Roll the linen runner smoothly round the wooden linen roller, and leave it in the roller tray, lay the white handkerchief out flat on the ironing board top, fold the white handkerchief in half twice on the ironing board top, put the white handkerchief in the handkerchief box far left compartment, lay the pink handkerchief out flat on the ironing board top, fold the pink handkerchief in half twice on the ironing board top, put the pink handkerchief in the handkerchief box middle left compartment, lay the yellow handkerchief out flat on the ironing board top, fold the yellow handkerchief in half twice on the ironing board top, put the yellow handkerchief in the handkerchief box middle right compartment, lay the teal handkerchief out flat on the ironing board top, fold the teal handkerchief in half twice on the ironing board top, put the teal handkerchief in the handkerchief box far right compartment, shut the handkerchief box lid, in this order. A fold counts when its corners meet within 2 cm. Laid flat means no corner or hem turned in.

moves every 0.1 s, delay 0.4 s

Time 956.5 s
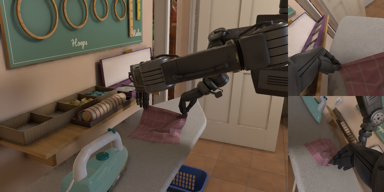C517 R543597501484598512401484493000t510541604i519540605m505545608r490539603l477539592e593526563 L501596522502600496491496401000t512464605i519458605m503461606r489462603l476460592e509538429

R510521520500504498500e524515507 L512519521497501502500
R511521521501505498500e527516508 L512519521497501501500
R510520522501504498500e528515506 L511520522497501501500
R511521522500504498500 L512520522497501501500
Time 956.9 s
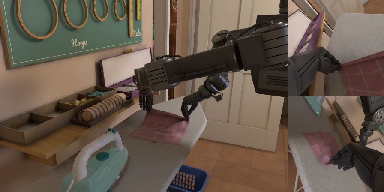C517 R546603507487598513401487498000t510541604i519540605m505545608r490539603l477539592e598528566 L504602528501600492489493401000t512464605i519458605m503461606r489462603l476460592e513540438

R511520521500504498500 L512519520498501502500
R508515515 L510514514
hold
R502504503 L502504503
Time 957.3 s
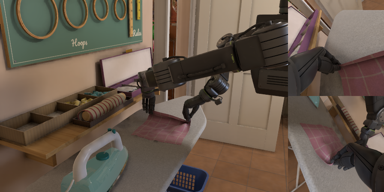C517 R549609513489598514401489502000t510542604i519540605m505545608r490539603l477539592e606533568 L507608535500599489488489401000t512464605i519458605m503461606r489462603l476460592e520542448

hold
hold
hold
L501500499
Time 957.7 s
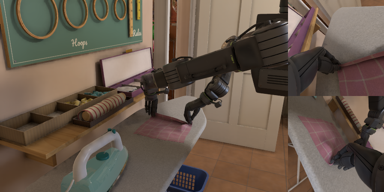C517 R552614519491599514401491505000t510542604i519540605m505546609r490539603l477539592e612535569 L510612540498599487488487402000t512464605i519458605m503461606r489462603l476460592e528544456

hold
hold
hold
hold
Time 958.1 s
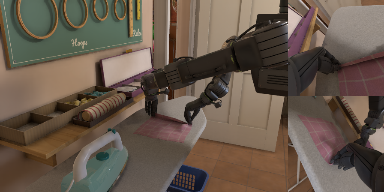C517 R552614520492599514401491505000t510542604i519540605m505546609r490539603l477539592e612535569 L510613540498599487488487402000t512464605i519458605m503461606r489462603l476460592e529544457

hold
R500501498 L501500498
hold
hold
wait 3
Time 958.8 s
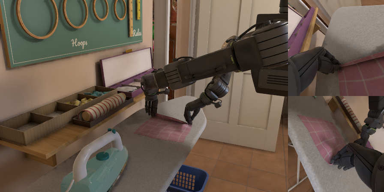C517 R552614519492599514401491505000t510542604i519540605m505546609r490539603l477539592e612535569 L510613540498599487488487402000t512464605i519458605m503461606r489462603l476460592e529544457

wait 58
R501500499 L500501499501501500500
R502499499t505517492i497489495m499488493l500501500 L500501499502501499500t503479491i498512495m502506497l500499500
R503498498t504504497i498497498m499494495r500505500l500505500 L500502500504501499500t502492496i499504498m501499498r500495500l500495500
R503498498t503498500i499500500m499495496r500503500l500503500 L500502500504500499500t501498499i498501499m500498499r500496500l500496500
R503498499t504490501i500508501m501501497r500508500l500508500 L500502500505500499500t500506500i498494500m499492499r500494499l500489501
R503499499t505492501i499506501m501498497r500503500l500504500 L500501500505500499500t501501500i499497500m500497499r500497500l500497500
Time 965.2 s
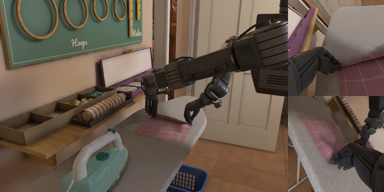C517 R552614519492599514401491505000t510542604i519540605m505546609r490539603l477539592e612535569 L510613540498599487487487402000t512464605i519458605m502461606r489462603l476460592e529544456

R505500500499500499500t506486501i499513500m501504497r500508500l500506500 L501500502507500499500t502505499i499491499m500493499r500493500l500494500
R507501501498499497500t506491501i499507500m500501498r500502500l500503500 L503500504508500499500t501502499i499495499m500498500r500496500l501499499
R509501502497499496500t501492500i499510499m500507499r500507500l499507500 L504501508508500499500t500507500i500492500m500493501r500492500l501494499
R511501504497499496500t499497500i500504500m500504501l500506500e514496505 L505501511509500499500t500504500i500497500m500497500r500496500
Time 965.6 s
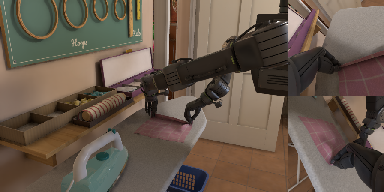C517 R552614519492599514401491505000t508539603i518540605m503546607r489543602l477544592e612535569 L510613540499600491487491401000t511466605i518457606m503456606r489458602l476455592e528545455

R513501505497499496500t498496500i501505500m500507501r500508500l500507500e519498505 L507501514509500499500t500507500i500494500m500493500r500492500l500492500
R514501507497499496500l501506500e522498505 L507501514509500499500t500503500i500498500m500498500r500497500l500496500
R513501507496499496500t499497500r500504500l500504500 L507501512509500499500t500504500i500496500m500496500r500495500l500495500
R511500508497499497500t500497500i500502500m500503500r500503500l500503500 L506501509509500499500t500503500m500497500
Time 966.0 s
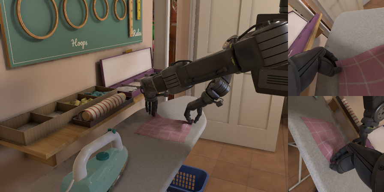C517 R554614519494599512400493505011t515527604i517552605m504549604r489549602l477550592e614534570 L511613542500600498487498401007t513470604i517450605m503451605r489451602l477450592e527547453

R509498509497499499500t500498500 L503500505508498500500t500503500i500497500r500497500l500497500
R506495509497499502500t500498500i500502500m500502500r500502500l500502500 L501497502507496500500t500503500i500497500m500497500r500498500l500497500
R504491508497499505500 L501492499506494500500r500498500
R501486507497500506500t500498500i500502500m500502500r500502500l500502500 L502487498506494499500t500503500i500498500m500498500r500498500l500498500
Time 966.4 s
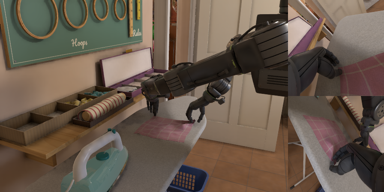C517 R558614521498600509400497504021t513523604i518556605m504556605r489556602l477558592e620533571 L512613547501600507487507401018t513476604i517445605m503445605r489445602l477443591e530549455

R499481507497500507500 L502480496505494499500e477492479
R497476507497500507500t500498500i500502500m500502500r500502500l500502500 L503476493505494499500t500502500i500498500m500498500r500498500l500498500e475487478
R495472509497500507500t500498500 L502472492505494499500
R495471509497500506500 L502472491505494499500
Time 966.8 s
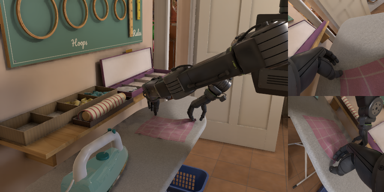C517 R560612524497600505400497503025t513521604i518558605m504558605r489559602l477560592e626531572 L513613548501599515490515402025t513479604i517442605m503442605r489442602l477439591e528550452

R496478507 L501479492
R498487504499500503500
R499495501 L501495497501499500500
hold
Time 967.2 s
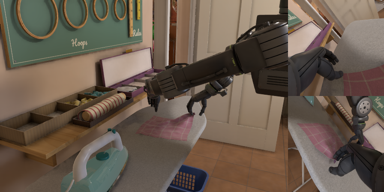C517 R559604527489599502401489503029t512519604i518561605m504560605r489561602l477562592e634527574 L513605547500598521497521402029t512481604i517439605m503440605r489439602l477437591e520546444

L501500499
hold
hold
R498501500500502499500t500499500i500501500m500501500r500501500l500502500 L501499483499493499500t500502500i500499500m500499500r500499500l500499500
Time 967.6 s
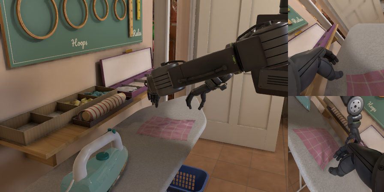C517 R558600528486599500401486503030t512518604i518561605m504560605r489561602l477562592e636526574 L513601546500597523500523403030t512481604i517439605m503439605r489439602l477437591e518545442

R496502501500503499500t500498500i500502500m500503500r500502500l500503500 L502497466498487499500t500503500i500498500m500498500r500498500l500498500
R493502502500505498500 L504497453497481499500m500498500r500498500
R492501502500506498500t500497500i500503500m500503500r500503500l500503500 L505497447497478499500t500503500i500497500m500497500r500497500l500497500
R490501503500506498500 L504496449497477499500
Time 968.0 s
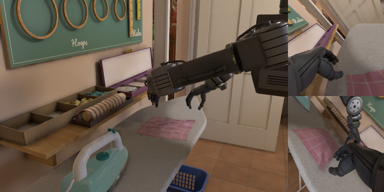C517 R558600528486599500401486503030t512518604i518561605m504560605r489561602l477562592e637526574 L514600546500597524500524403030t512481604i517439605m503439605r489439602l477437591e518545441

R489501504500506498500t500497500i500502500m500502500r500503500l500502500e483498500 L503496451497476499500t500503500i500498500m500497500r500497500l500497500
R487502504500507498500 L502497454497476499500
R486502503500507498500t500497500i500502500m500502500r500502500l500502500 L502499455497476499500t500502500i500498500m500498500r500498500l500498500
R485503503500507498500 L501501457496476499500
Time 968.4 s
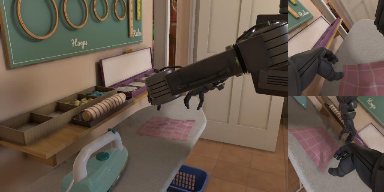C517 R556600529488599501401488508036t512516604i518564605m503564605r489564603l477566592e634526574 L515600533497598520518520404036t512485604i517437605m503436605r489436602l477434591e514547430

R485503503500506498500 L500501459496477499500e502510477
R483505503499507498500 L501503462496477498500e503508482
R482507504499508498500 L501506464496477497500e504509485
R479511503499509498500 L502510467496477496500e506511488
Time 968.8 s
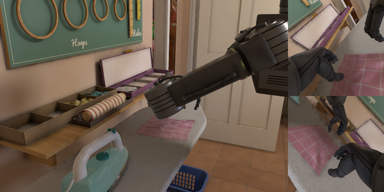C517 R552601531490599501402490515040t512513604i518566605m503566605r489566602l477568592e629526574 L515599519493598516542517411040t512487604i517435605m503434605r489434602l477432591e513553418

R478515502500509498500 L502515468496477496500e508513489
R475519501500509498500 L502520470496477496500e509514492
R473522500500509498500 L503524472496477496500e507510495
R471524500500509498500 L504528476496477496500e492487507
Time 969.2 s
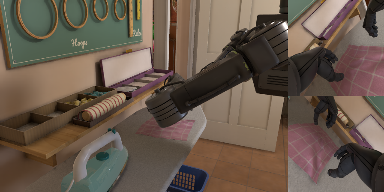C517 R547602532492600501403492523042t512512604i518566605m503566605r489567602l477569592e623526573 L515599507492599511563513423041t512487604i517434605m503433605r489433602l477431591e514556411

R470524499500508498500 L503529479496478496500e480466519
R478518499500506499500 L501522484497483498500e479463520
R487511499 Le486474514
hold
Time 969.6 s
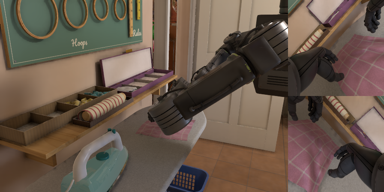C517 R539608533495600501405495532042t512512604i518566605m503566605r489567602l477569592e614530571 L516605498495600506580507440041t512487604i517434605m503433605r489433602l477431591e517560408

hold
R500500499
L500501499
L500502499
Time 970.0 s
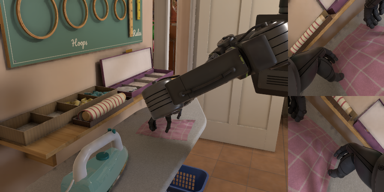C517 R532613533497600501408497538042t512512604i518566605m503566605r489567602l477569592e606533568 L516612494497600503589504455041t512487604i517434605m503433605r489433602l477431591e512552412

R501502498 L500504498499500499500
R501504497499501499500 L501507497
R501506496 L501510495498500499500
R501507495 L501510495498501499500
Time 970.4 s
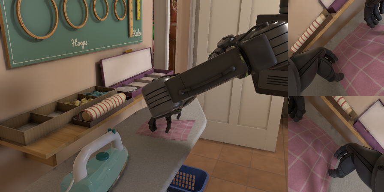C517 R532613533497600501408496538042t512512604i518566605m503566605r489567602l477569592e605534567 L516612493497600502589504455041t512487604i517434605m503433605r489433602l477431591e511550413

L501508496
hold
hold
hold
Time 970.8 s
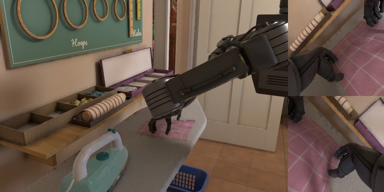C517 R532614532497600500408497539042t512512604i518566605m503566605r489567602l477569592e605534567 L516614492498600501589502455041t512487604i517434605m503433605r489433602l477431591e511551413

hold
hold
hold
L501501500
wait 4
R501502500 L500502499
R502503501 L500503499
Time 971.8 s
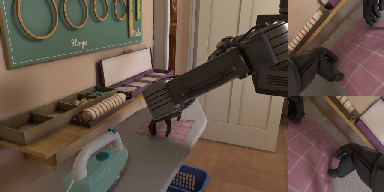C517 R532615531498600500408498539042t512512604i518566605m503566605r489567602l477569592e604535567 L516615492498600500589501454041t512487604i517434605m503433605r489433602l477431591e512551412

R502504501 L500504499
R502504501 L500504499
R501504500 L500505499
R500505500
L500504499
R500504500t500502500i500498500m500498500r500498500l500498500 Lt501498500i500502500m500502500r500502500l500502500
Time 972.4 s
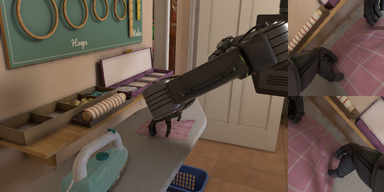C517 R532616532498600500408498539042t512512604i518566605m503566605r489567602l477569592e604535567 L516616492498600500589501454041t512488604i517434605m503434605r489433602l477431591e512552412

R501504500t501511499i499495500r500494500l500494500 L501503499t501490499i500505500r500506500l500506500
R503503499t502523496i499489499m500495499 L502503498t502478496i500510499m500506499
R503503499t503534490i499484497m500491498 L503504498t503468491i500515497m500509498
R503503499t503531490i500485497m500490498r500496500l500497500 L503503498t503471490i500515497m500510498r500503500l500503500
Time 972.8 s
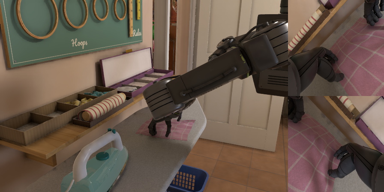C517 R532616532498600500408498539042t512512604i518566605m503566605r489567602l477568592e604536567 L516616492499600500589501454041t512488604i517434605m503434605r489433602l477432591e512552412

R504502498i500489497m500490499r500494500l500494500 L505503498t502483493i500513497m500509498r500505500l500505500
R506502497t501505499m500492499r500493500l500493500 L506502497t500495499m500507500r500507500l500507500
Rt500501501i500494499m500495500r500493500l500493500 L506503497t500499501i500507498r500507500l500507500
R504503498t500499502r500495500l500495500 L505503497t500500502i499507499m500503501r500506500l500506500
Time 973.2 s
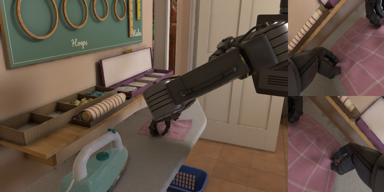C517 R533617532498600500408498539008t514537599i517553603m503561604r489561603l477563592e605536567 L516616492498600500589501454009t514464599i517445603m503440604r489439602l477437591e512552412

R504503498t499497502i500495499r500496500l501496500 L504504497t499502502i499506499r500504500l500504500
R505504498t500499502i500493499m500497500l501497500 L504504497t500499501i499508499m500503500r500503500l500503500
R506504498500500499500t500505498i500490497m500495499r500498500 L505504497t500494498i500510497m500504499r500503500l500503500
R506503497t501511495i500488496m500494498l500498500 L505504496t501492497i500512497m501505499r500503500
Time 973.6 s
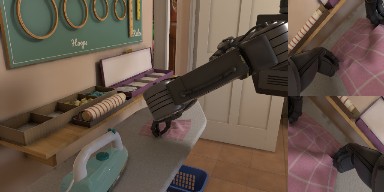C517 R534617531497600500408497539000t515542598i517552604m503553604r489553603l476555592e605536567 L517616491498600500589502455000t515458598i518448604m503447604r489446602l477445592e512552412

R506504497t502515493i499485495m500493498r500498500l500498500 L506505496t502487493i500515495m501506498l500502500
R506504497t502515492 L506504497t502486492i499516494m501506498r500502500l500502500
R506504497t502515491i499484494m501492497r500498500l500498500 L506504497t502485492i499517494m500506498r500502500l500502500
R506504498t502516491i499482493m501492497r500498500l500498500 L506504497t502485491
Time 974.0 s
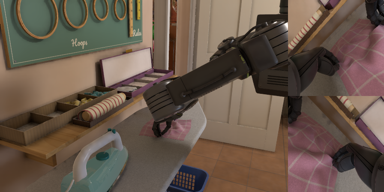C517 R535616531497600501408497539000t514540600i518552604m503551604r489550603l477551592e606536567 L518616491498600500589502455000t514458599i517448605m503450604r489451602l477449592e512553412

R506504498 L505504497t502484491i500517493m500506497l500502500
R505504498m500492497 L505504497i499518493m500507498r500502500
Rr500499499 Lt502484491
R504504499 L504504498t502484491i498518493m500506498l501501500
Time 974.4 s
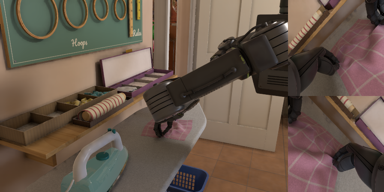C517 R536616530497600501408497539000t514541600i517553605m503551605r489548603l477549592e606536567 L519616490498600500589502455000t514458600i517448605m504452604r489453602l476452592e512553411

Lt502483490i500519492m501506497r500501500l501501500
R503503499
Lt502483490l500501500
R502504500 Li493514494m500507497r500501500
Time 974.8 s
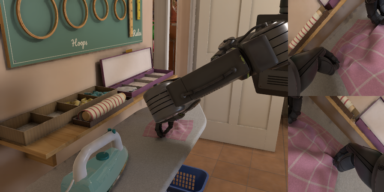C517 R537616530497600501408497539000t513541600i515553605m503551605r489546602l477548592e607537567 L520616490498600500589502454000t514457600i517449605m503453604r489455602l476453592e513553411

hold
L501503499l500501500
Rl500499500 Li497515494
hold
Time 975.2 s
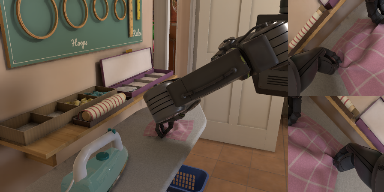C517 R537616530498600501408497539000t513541600i515553605m503551605r489546602l477548592e607537567 L520616490498600500589502455000t515456599i525454604m504453604r489456602l477454592e513553411

hold
Lt504484490i495515493m501508496r500501500l500501500
Le495491506
Li497516493
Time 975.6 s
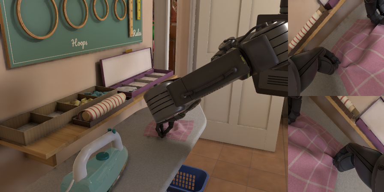C517 R537616530497600501408497539000t513541600i515553605m503551605r489546602l477547592e607537567 L520616490498600500589502454000t512456599i520453605m502453605r489457602l477455592e513553411

hold
hold
R502500500 L500501499e497494503
R502496500 L500498499500499500500e495488506
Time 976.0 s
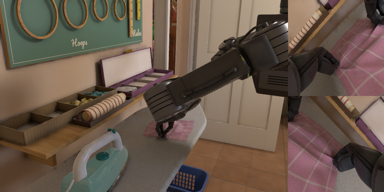C517 R537616530497600501408497539000t513541600i515553605m503551605r489546602l477547592e607537567 L521616490498600500589502454000t508455598i514452605m501451605r489458602l477456592e512553411

R501492500500500500500 L500493499501499500500e492482507
R501488499i502481493m501491496 L499489499t507484491m502511495e491478508
R501486499501500501500r500499500 L499486499501499501500e491476507
R501485499t503517490 L499485498501500501500e492476507
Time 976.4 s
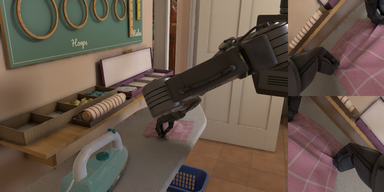C517 R537616530498600501408498539000t513541600i515553605m503551605r489546602l477547592e607537567 L521615490498600500589502455000t509455598i515453605m502450606r489458602l477456592e511551413

R500484500501501502500m500491496 L498484499501500502500e493477506
R500484501501501502500 L498482500501501502500e493478505
R499481502501501503500 L497480501501502502500e493478504
R498480502 L497478502501502503500m502512495e494477504
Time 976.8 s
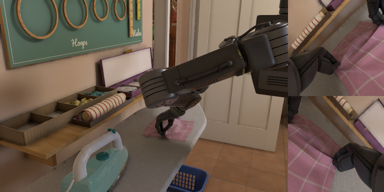C517 R537613530497600501408497539000t515541600i517552605m504551605r489546602l477547592e608535568 L520612490498600501590502455000t509455599i515453605m502450606r489458602l477456592e509545415

R496478502501501503500t502518490l500499500 L495477503501502503500i502516493r500501500e494473505
R495477501501501503500 L494477503501502503500l500501500e494469507
R494477501502501503500 L493478504501503503500t508483490e494466508
R494478502502500503500i499481492 L492478504501503503500m502512494e495466507
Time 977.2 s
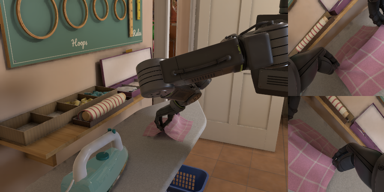C517 R537607530495600502408495540000t515541600i518552605m504550605r489545602l477547592e609533569 L519606490496600503589505454000t508455599i515454605m502450606r489458602l477456592e506538416

R493479503502500503500m500490496 L491479504502503503500i502516493e496470503
R493480504501500503500 L491480503502503503500
R492481505501500503500r500499500 L490481504502503503500
R491481506501500503500 L489481506501503503500
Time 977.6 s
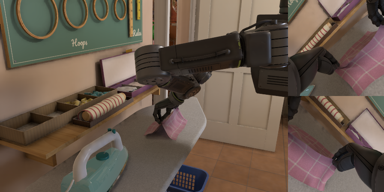C517 R535600531492600503409492540000t515541600i518552606m504551605r489545602l477546592e610530570 L517599491493600504587508452000t508455599i515455605m502450607r489459602l477457592e505529418

R490482507502500503500 L486481507501503503500
R488483507502500503500 L483482508502503503500
R487483507502500503500 L482483508502503503500
R487485506501500503500 L483484508502503502500e499488495
